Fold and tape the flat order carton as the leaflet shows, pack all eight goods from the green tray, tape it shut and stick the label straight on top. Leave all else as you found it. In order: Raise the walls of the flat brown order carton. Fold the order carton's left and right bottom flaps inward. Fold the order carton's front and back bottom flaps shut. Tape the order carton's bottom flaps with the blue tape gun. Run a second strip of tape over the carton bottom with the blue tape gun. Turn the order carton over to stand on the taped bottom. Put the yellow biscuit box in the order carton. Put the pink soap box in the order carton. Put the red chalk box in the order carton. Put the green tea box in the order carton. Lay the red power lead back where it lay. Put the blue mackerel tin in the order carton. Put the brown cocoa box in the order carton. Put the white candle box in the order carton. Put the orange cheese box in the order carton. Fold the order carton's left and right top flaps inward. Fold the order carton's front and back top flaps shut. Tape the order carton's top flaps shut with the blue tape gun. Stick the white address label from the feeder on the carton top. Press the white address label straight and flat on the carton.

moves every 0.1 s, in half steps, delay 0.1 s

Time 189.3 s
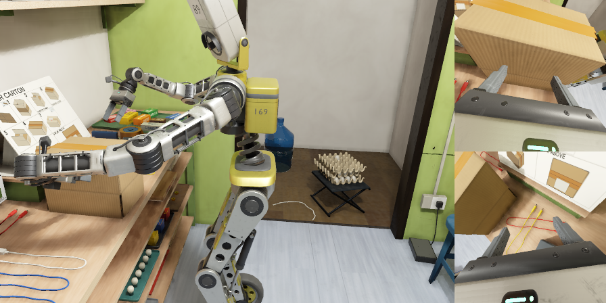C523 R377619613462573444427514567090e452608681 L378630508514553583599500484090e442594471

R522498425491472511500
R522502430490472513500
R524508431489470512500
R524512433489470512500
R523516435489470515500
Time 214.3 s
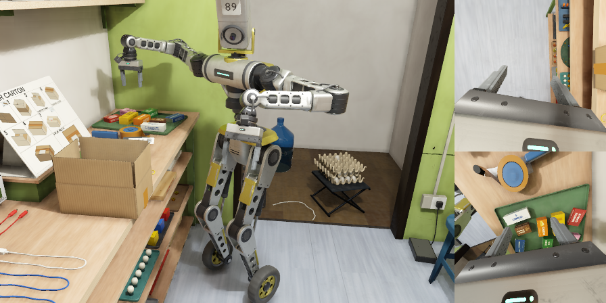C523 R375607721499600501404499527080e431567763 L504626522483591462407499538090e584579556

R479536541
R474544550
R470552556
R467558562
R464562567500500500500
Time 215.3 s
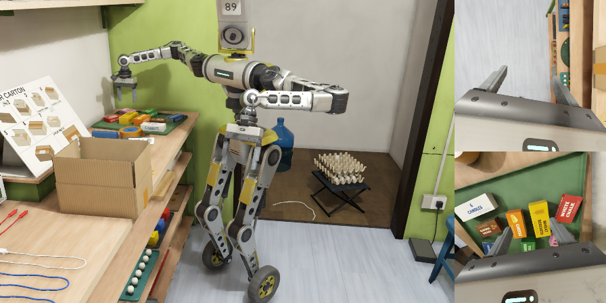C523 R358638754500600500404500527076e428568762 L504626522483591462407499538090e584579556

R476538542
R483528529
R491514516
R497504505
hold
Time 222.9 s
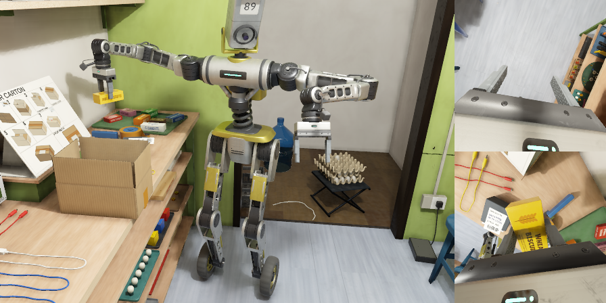C523 R361606655501600500422500562054e395566716 L570626534502591458400499492090e626578601

B500500579
B500500577
B500500573
B500500569
B500500564
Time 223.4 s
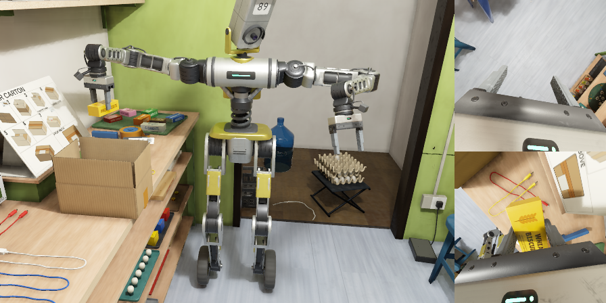C523 R372606607501600500406500534054e384566673 L608626559516591461408499461090e641578644

B500500557
B500500550
L498500499 B500500542
B500500534
R499500502 B500500525
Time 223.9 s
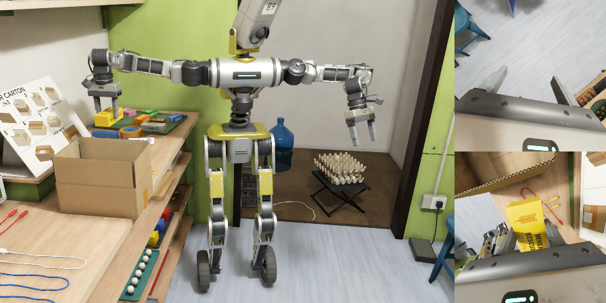C523 R385606583500600501401500516054e385566653 L626626579522591465417499445090e642578664

B500500515
R498498503 L499500497 B500500506
R499498502
hold
hold
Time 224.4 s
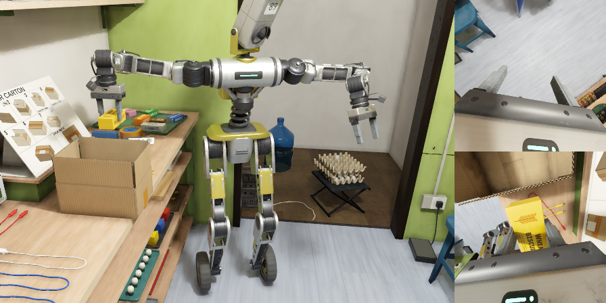C523 R389606577501600500401500511054e386566647 L630626584524591466420499440090e642579670

R501500482
R500500463
R501500443
R502500428
R503500414
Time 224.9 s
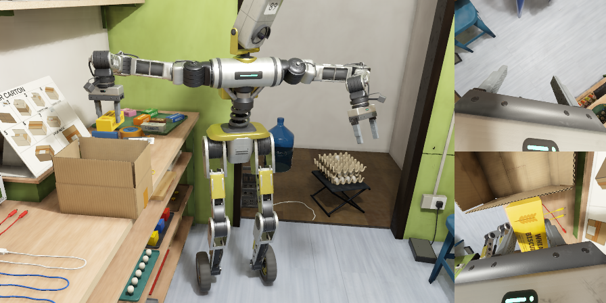C523 R389606570501600501401501511054e385568640 L630626584524591466420499440090e642579670

R502500404
R501500402
R503500403
R502500409
R501500418
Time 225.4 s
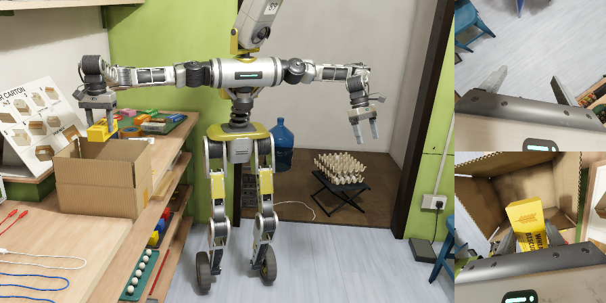C523 R390606542501600501401501511054e394578606 L630626584524591466420499440090e642579670

R501500438
R500498456
R500498477
R500498493
R498498499499500502500
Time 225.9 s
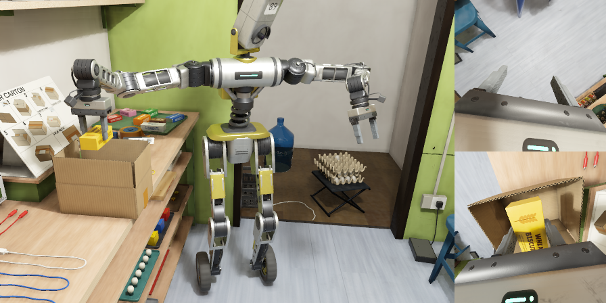C523 R390606529501600501401501511054e400578595 L630626584524591466420499440090e642579670

hold
R500500500
R499512502
R496526502
R495544501e489508515
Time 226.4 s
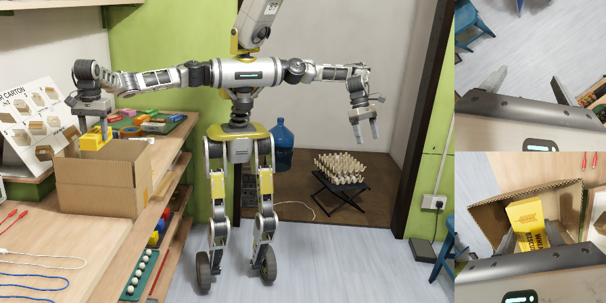C523 R390607529500600500401500511054e400578596 L630626584524591466420499440090e642579670

R495560501
R496576500
R496586500
R500592500
R502592501
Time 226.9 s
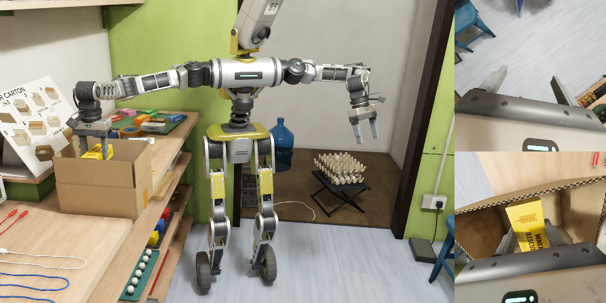C523 R389625529500600501401500511054e398583600 L630626584524591466420499440090e642579670

R500592500
R500588500
R500578500
R499566502
R499550502
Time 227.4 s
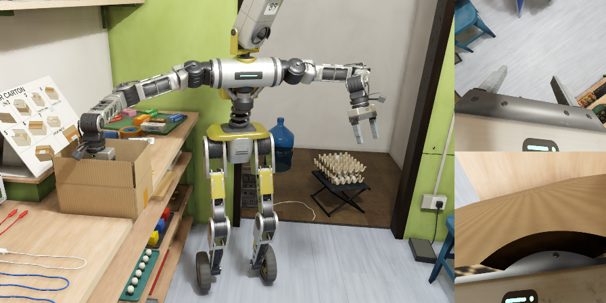C523 R389652529500600500401500511054e399591600 L630626584524591466420499440090e642579670

R500534500
R500516500
R500504500
hold
hold
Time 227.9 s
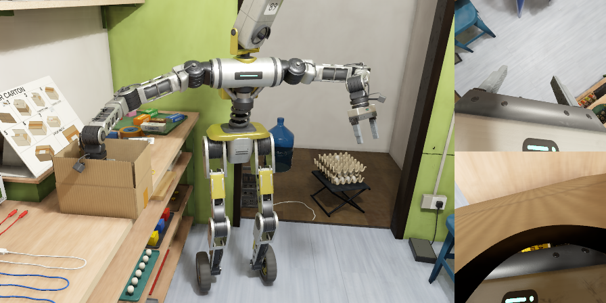C523 R389658529500600500401500511054e400593600 L630626584524591466420499440090e642579670

R500500500
R500506500
R498510499
R498510499
R499508502
R499510502
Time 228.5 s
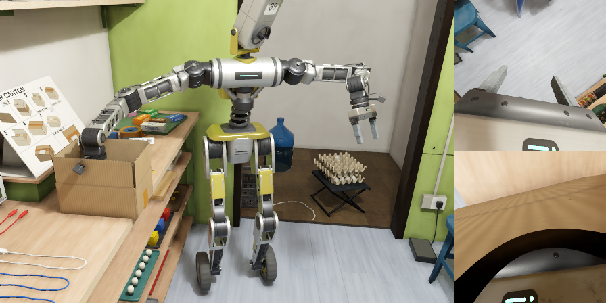C523 R388661529500600500401500511054e400594600 L630626584524591466420499440090e642579670

R498510499
R498510499
R498508499
R500498500
hold
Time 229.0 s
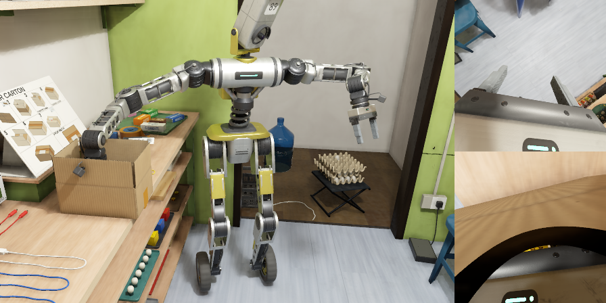C523 R388662529500600500401500511054e401595599 L630626585524591466420499440090e642579670

hold
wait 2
R500500500
R503500499
R507500500
R509500501
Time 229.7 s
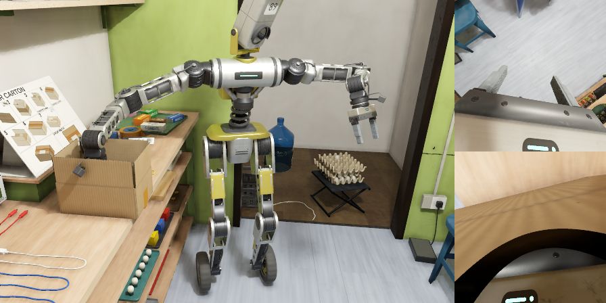C523 R389662529500600500401500511054e401595599 L630626584524591466420499440090e642579670

R504504500
hold
R500502500
hold
hold
R500500500498500499514
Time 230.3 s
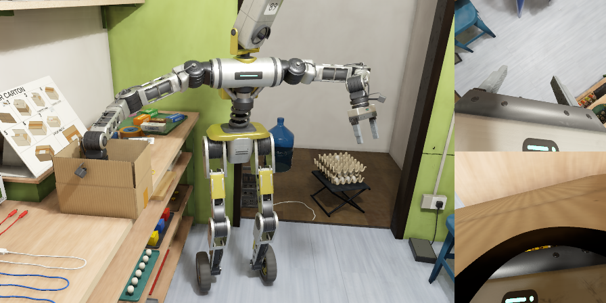C523 R389663529500600500401500511054e401595599 L630626584524591466420499440090e642579670

R500500500498500499510
hold
hold
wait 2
R500496500
R500482500
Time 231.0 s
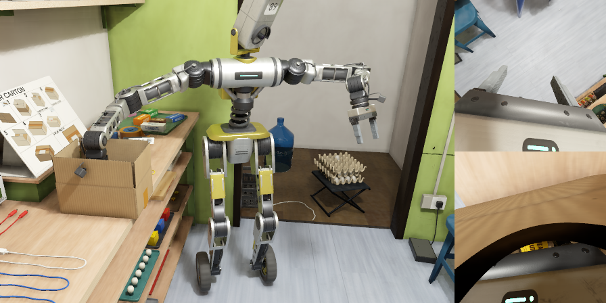C523 R390663529500600500401500511064e400595600 L630626584524591466420499440090e642579670

R500466500
R500452500
R500444500
R499436502
R502428501
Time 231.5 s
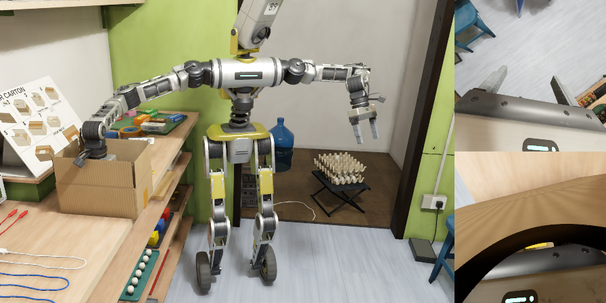C523 R389653529500600499401500511064e399591601 L630626584524591466420499440090e642579670

R500422500
R498418499
R500414500
R501408503
R501402505
